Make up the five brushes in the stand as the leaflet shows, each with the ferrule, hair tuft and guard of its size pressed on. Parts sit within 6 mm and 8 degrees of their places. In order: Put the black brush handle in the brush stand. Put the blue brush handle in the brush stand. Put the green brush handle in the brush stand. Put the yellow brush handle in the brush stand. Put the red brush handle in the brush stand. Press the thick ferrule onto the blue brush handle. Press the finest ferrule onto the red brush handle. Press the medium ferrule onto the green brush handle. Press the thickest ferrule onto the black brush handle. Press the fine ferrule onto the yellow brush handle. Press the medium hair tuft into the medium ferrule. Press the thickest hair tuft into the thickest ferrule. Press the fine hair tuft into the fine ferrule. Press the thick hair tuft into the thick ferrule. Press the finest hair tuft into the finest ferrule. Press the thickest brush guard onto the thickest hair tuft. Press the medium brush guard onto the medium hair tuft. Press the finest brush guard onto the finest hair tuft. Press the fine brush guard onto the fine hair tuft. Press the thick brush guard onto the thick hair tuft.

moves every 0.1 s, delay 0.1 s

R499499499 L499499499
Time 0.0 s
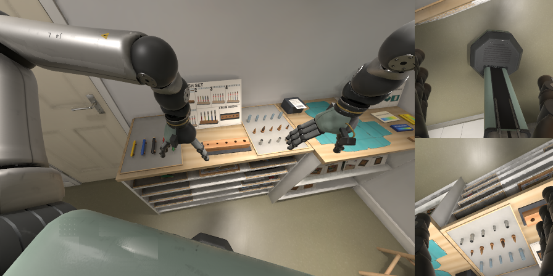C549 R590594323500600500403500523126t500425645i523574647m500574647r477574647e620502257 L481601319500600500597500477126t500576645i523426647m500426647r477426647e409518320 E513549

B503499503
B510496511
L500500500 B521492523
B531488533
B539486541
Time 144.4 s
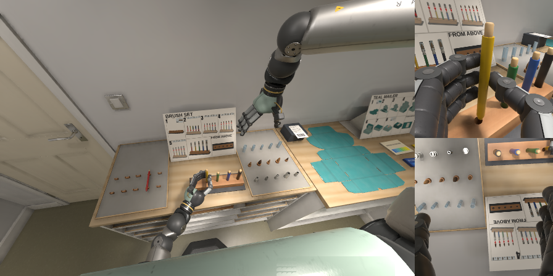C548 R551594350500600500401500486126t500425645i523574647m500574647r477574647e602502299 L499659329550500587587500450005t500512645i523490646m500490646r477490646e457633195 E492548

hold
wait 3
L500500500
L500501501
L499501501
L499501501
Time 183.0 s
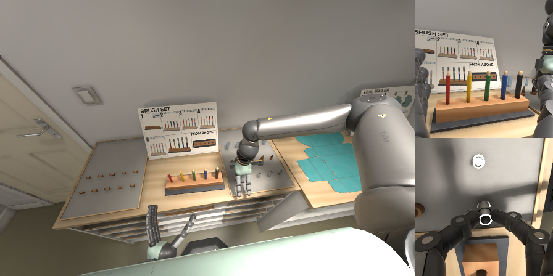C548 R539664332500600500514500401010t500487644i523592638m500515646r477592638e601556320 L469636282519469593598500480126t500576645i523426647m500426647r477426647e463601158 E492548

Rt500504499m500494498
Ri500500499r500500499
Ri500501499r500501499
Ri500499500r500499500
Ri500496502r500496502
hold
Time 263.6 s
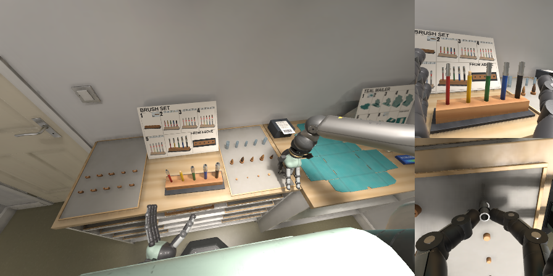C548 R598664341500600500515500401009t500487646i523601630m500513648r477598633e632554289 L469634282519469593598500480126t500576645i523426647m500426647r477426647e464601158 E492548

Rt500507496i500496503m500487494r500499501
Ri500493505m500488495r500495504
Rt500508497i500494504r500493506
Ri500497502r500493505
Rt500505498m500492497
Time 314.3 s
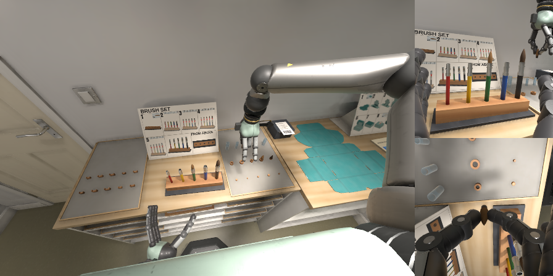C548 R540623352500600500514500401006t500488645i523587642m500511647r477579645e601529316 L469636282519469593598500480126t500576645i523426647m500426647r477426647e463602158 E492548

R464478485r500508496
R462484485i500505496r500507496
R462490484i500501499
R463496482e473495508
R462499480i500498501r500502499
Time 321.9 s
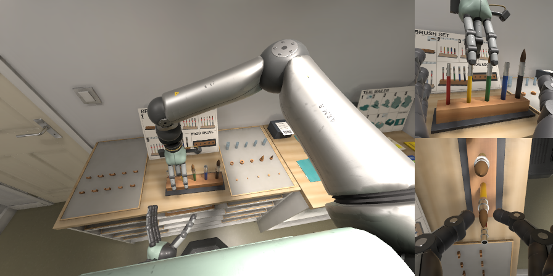C548 R471633326500600500515500401023t500479645i523590638m500519646r477590638e539530326 L469636282519469593598500480126t500576645i523426647m500426647r477426647e464602158 E492548

Ri500507495r500508494
Ri500505496
hold
Rr500502498
hold
hold
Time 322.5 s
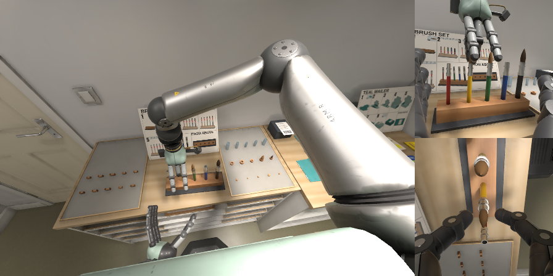C548 R471632326500600500515500401026t500478645i523602629m500521646r477602630e539530326 L469636282519469593598500480126t500576645i523426647m500426647r477426647e464602158 E492548

R501497499t500497500m500502500
R501494499
R501488499m500502500
R501483499
R502479500
R506476501
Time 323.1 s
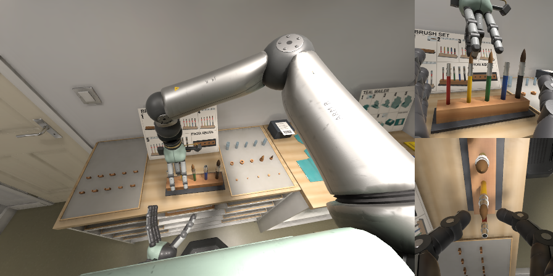C548 R471628326500600500515500401030t500475645i523602629m500523646r477602629e540528325 L469636282519469593598500480126t500576645i523426647m500426647r477426647e464602158 E492548

R522474506
R538475512500501500500
R545484514
R545495514e540493499
R545500515
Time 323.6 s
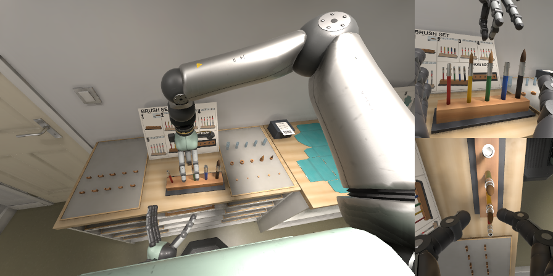C548 R485616331499600500514500401031t500475645i523602629m500523646r477602629e555521325 L469636282519469593598500480126t500576645i523426647m500426647r477426647e464602158 E492548

R546499516
R547499515
R547499514
R547500513
R546501513e536500489
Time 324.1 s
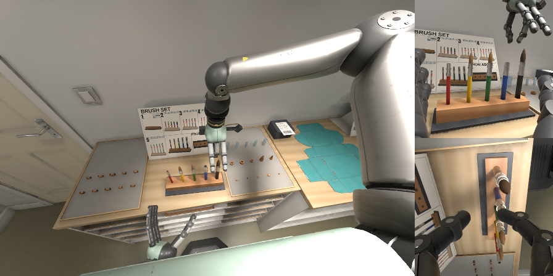C548 R510616339499600500515500401031t500475645i523602629m500523646r477602629e578520322 L469636282519469593598500480126t500576645i523426647m500426647r477426647e464602158 E492548

R543501513
R542503513
R543507514
R544510515
R545515515
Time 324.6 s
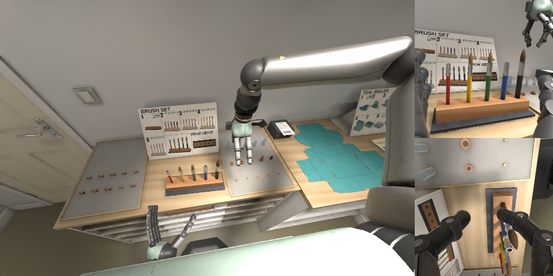C548 R534619347499600499515500401031t500475645i523602629m500523646r477602629e596523316 L469636282519469593598500480126t500576645i523426647m500426647r477426647e463602158 E492548

R544520514e523511489
R542522513
R540523513
R538525512
R536527511
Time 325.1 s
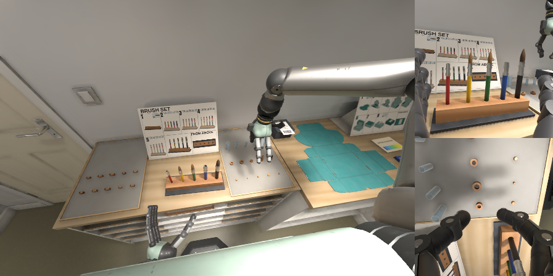C548 R558629356499600499515499401031t500475645i523602629m500523646r477602629e609530311 L469636282519469593598500480126t500576645i523426647m500426647r477426647e463601158 E492548

R532527509e512520496
R529528508
R526534509e507525500
R522540509
R514539505
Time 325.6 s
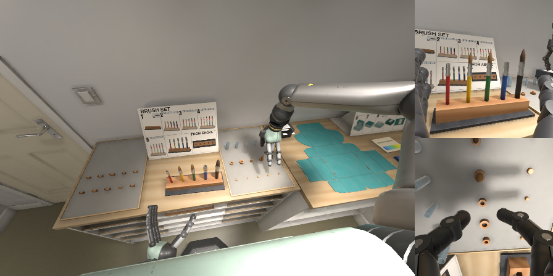C548 R575646362499600499515499401031t500475645i523602629m500523646r477602629e614541309 L469636282519469593598500480126t500576645i523426647m500426647r477426647e463602158 E492548

R506533502
R501526500
R499521498
R499516498
R499511499
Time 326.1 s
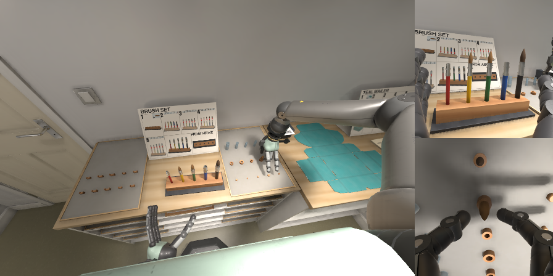C548 R580664363500600499514499401031t500475645i523602629m500523646r477602629e613551312 L469636282519469593598500480126t500576645i523426647m500426647r477426647e463602158 E492548

R499505499e501507500
R499502499
hold
hold
hold
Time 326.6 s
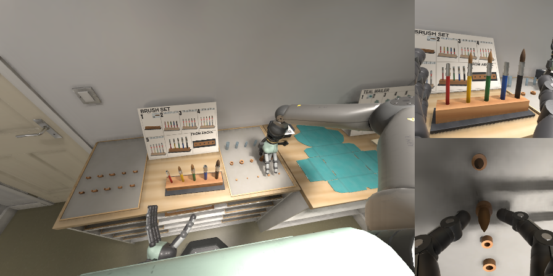C548 R580667363500600500514500401031t500475645i523602629m500523646r477602629e612553312 L469636282519469593598500480126t500576645i523426647m500426647r477426647e463601158 E492548

hold
hold
R498498499
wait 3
R499498499
hold
R499497499
R499497499501499499500
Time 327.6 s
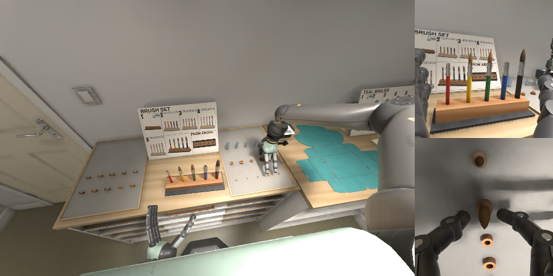C548 R579667363500600500514500401031t500475645i523602629m500523646r477602629e612553312 L469636282519469593598500480126t500576645i523426647m500426647r477426647e463602158 E492548

hold
R500499498
hold
hold
Rt500501500m500499500
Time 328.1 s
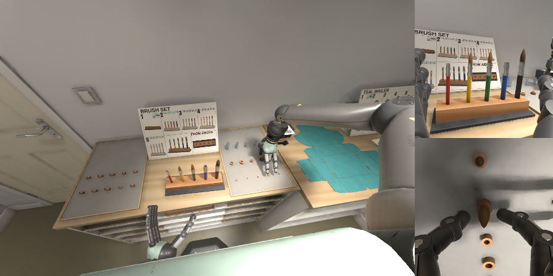C548 R579667363500600500515500401031t500475645i523602629m500523646r477602629e613552312 L469636282519469593598500480126t500576645i523426647m500426647r477426647e463602158 E492548

Rt500504500m500496500
hold
Rt500504500m500496500
Rt500504500m500496500
Rt500504500m500496500
Rt500504500m500496500
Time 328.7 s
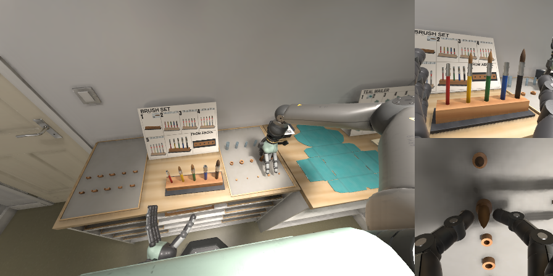C548 R579667363500600500515500401020t500480645i523602629m500518646r477602629e613552312 L469636282519469593598500480126t500576645i523426647m500426647r477426647e463602158 E492548

Rt500504500m500496500
Rt500504500m500496500
Rt500504500m500496500
Rt500502500m500498500
Rt500502499i500499501m500496498r500499501
Rt500505498i500495504m500491496r500497503
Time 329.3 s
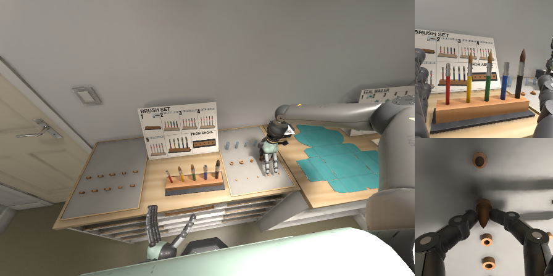C548 R579666363500600500515500401012t500484645i523602629m500514647r477602629e613552312 L469636282519469593598500480126t500576645i523426647m500426647r477426647e463602158 E492548

Rt500506497i500494505m500489495r500494505
Rt500507498i500494505m500489496r500494505
Ri500494505r500494505
Ri500494505r500494505
Ri500493505r500493505
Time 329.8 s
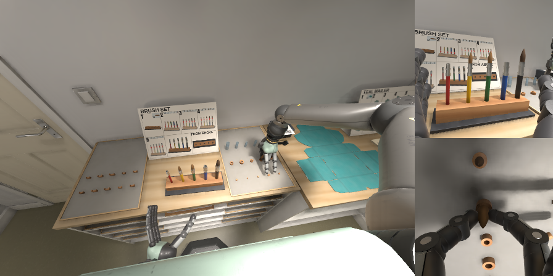C548 R579667363500600500515500401010t500485645i523595636m500512646r477596635e613552312 L469636282519469593598500480126t500576645i523426647m500426647r477426647e463602158 E492548

Rr500493504
Rt500506497r500493504
Ri500497502r500493504
Ri500497502r500493504
Ri500497502r500493504
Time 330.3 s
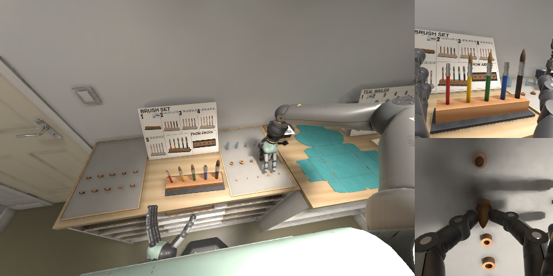C548 R579667363500600500515500401010t500485644i523588641m500512646r477585641e613552312 L469636282519469593598500480126t500576645i523426647m500426647r477426647e463602158 E492548

hold
Rr500496502
hold
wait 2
R499498499
R499496499
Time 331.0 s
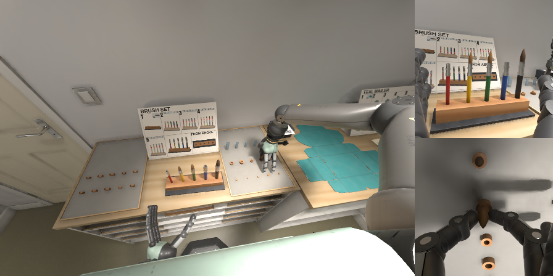C548 R579667363500600500515500401010t500485644i523586642m500512646r477578645e613552312 L469636282519469593598500480126t500576645i523426647m500426647r477426647e463602158 E492548

R499493499
R499488499
R497483499
R492476497
R486468493
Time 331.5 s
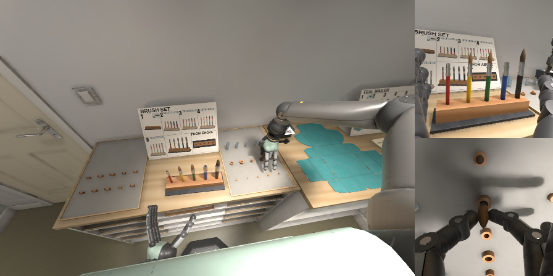C548 R579662363500600501515500401010t500485644i523586642m500512646r477578645e614550311 L469636282519469593598500480126t500576645i523426647m500426647r477426647e463602158 E492548

R480461490
R475456489
R471457488499500500500
R469461487
R469465486e490480504
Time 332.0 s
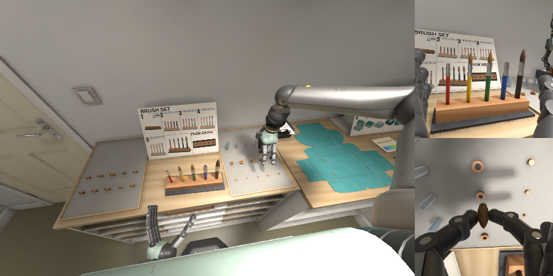C548 R568642359500600501515501401010t500485644i523586642m500512646r477578645e614542309 L469636282519469593598500480126t500576645i523426647m500426647r477426647e463602158 E492548

R470470487e487475505
R468471487
R465471486e482476506
R463473485e478474506
R462475484
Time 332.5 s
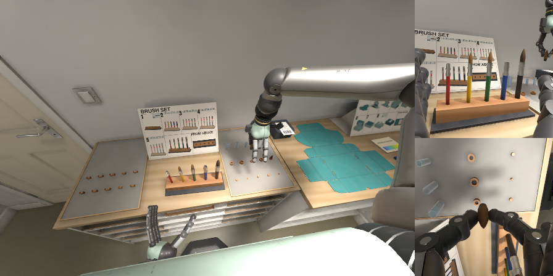C548 R551625352500600500515500401010t500485644i523585642m500512646r477578645e607530312 L469636282519469593598500480126t500576645i523426647m500426647r477426647e463602158 E492548

R461479483e475478507
R461483483499501500500e473476506
R461487482
R461490481
R462494480
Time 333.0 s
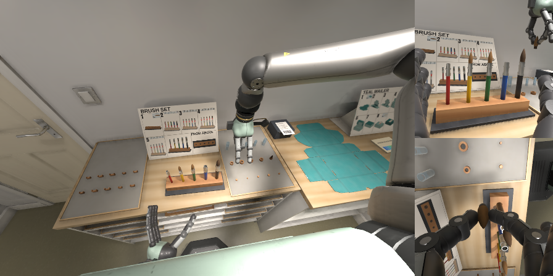C548 R530614343501600500514500401009t500485644i523586642m500512646r477578645e593518316 L469636282519469593598500480126t500576645i523426647m500426647r477426647e464602158 E492548

R462498478e473495508
R463500478
R462502480
R462513485
R464523490
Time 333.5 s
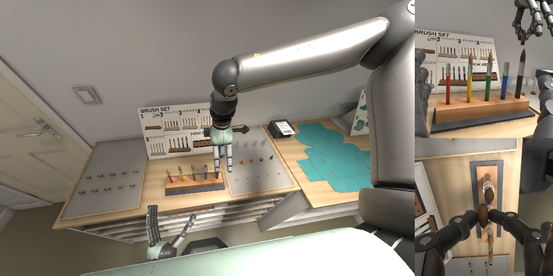C548 R510613332501600500514499401009t500485644i523586642m500512646r477578645e577516320 L469635282519469593598500480126t500576645i523426647m500426647r477426647e464601158 E492548

R476523494e475511510
R490517497
R497513498
R499508498
R500504499
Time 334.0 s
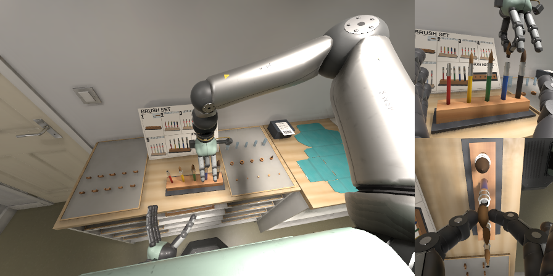C548 R499625329501600499514499401009t500485644i523585642m500512646r477578645e566522325 L469636282519469593598500480126t500576645i523426647m500426647r477426647e464602158 E492548

R500502499
hold
hold
hold
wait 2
R501499499
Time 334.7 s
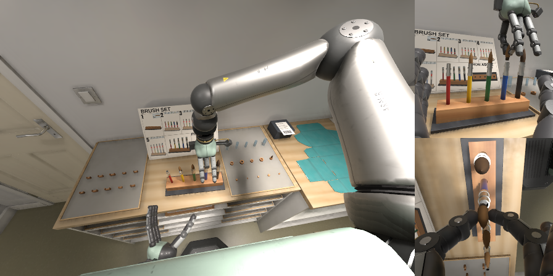C548 R498626329500600499514499401009t500485644i523585642m500512646r477578645e565523326 L469636282519469593598500480126t500576645i523426647m500426647r477426647e464602158 E492548

hold
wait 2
R500500499500500501500
R500500498499500502500
hold
R500500498499500501500
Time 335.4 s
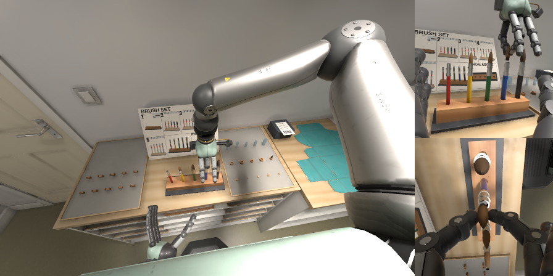C548 R499626329499600499514499401009t500485644i523585642m500512646r477578645e567524326 L469636282519469593598500480126t500576645i523426647m500426647r477426647e464602158 E492548

R500501498499500501500
R500502499
R501502500
R500502499
R500502499
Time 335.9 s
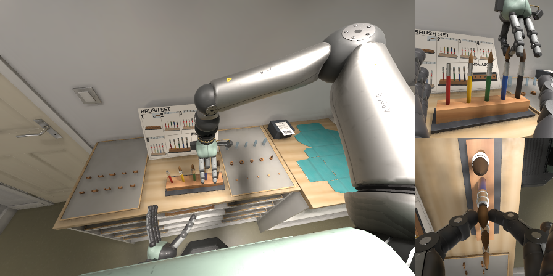C548 R499627329498600497514498401009t500485644i523585642m500512646r477578645e567525326 L469636282519469593598500480126t500576645i523426647m500426647r477426647e464602158 E492548

R500503499
R500503499
R500502499
R500501499
R500502499
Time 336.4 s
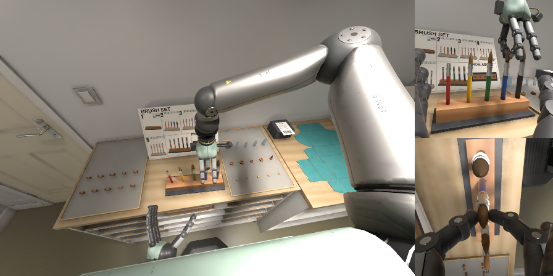C548 R499629329498600497514498401009t500485644i523585642m500512646r477578645e567526326 L469636282519469593598500480126t500576645i523426647m500426647r477426647e464602158 E492548

R500502498
R500501499
R500501499
hold
R501501498
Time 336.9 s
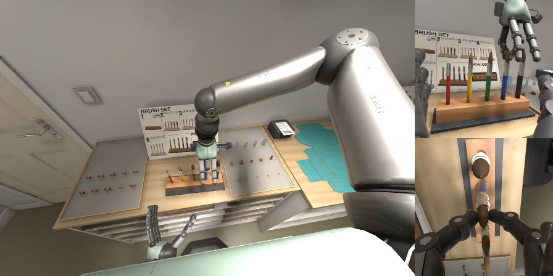C548 R499630329498600497514498401009t500485644i523586642m500512646r477578645e567526326 L469636282519469593598500480126t500576645i523426647m500426647r477426647e464602158 E492548

hold
R500502499
R500503499
hold
hold
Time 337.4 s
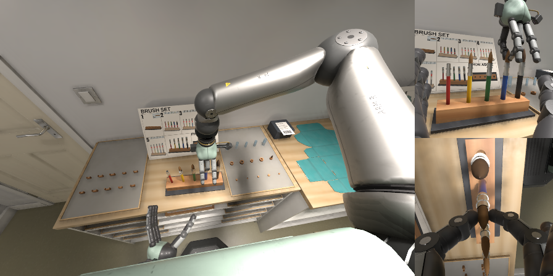C548 R499630329498600498514498401009t500485644i523585642m500512646r477578645e567527327 L469636282519469593598500480126t500576645i523426647m500426647r477426647e464602158 E492548

R501501499t500504499i500501499m500492497
Rt500501499i500501500m500497499
Rt500499500m500501500
hold
Rt500499500i500499501m500501500
Rt500499500m500501500
Rt500497500m500503500
R500499499t500492500i500505497m500508500r500508496
